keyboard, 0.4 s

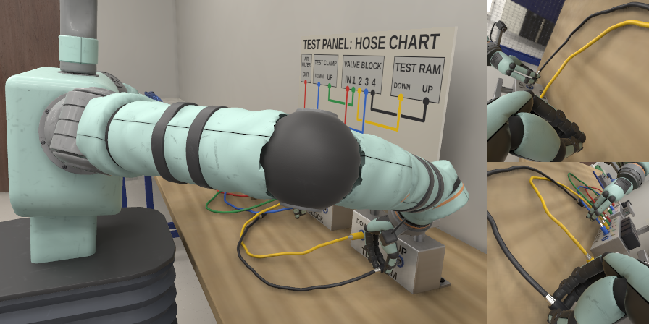R 245 366 622, 14 99 6, -34 -1 94, 9, tips 13 26 104, 20 48 105, 5 47 104. L 128 362 846, 30 95 11, -35 0 94, 0, tips 14 -38 103, 20 -41 105, 6 -40 104. Base. Camera 411, 0 27 96, 100 0 0

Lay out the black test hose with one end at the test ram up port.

R> d6 r3 w2 k2 j5 x9
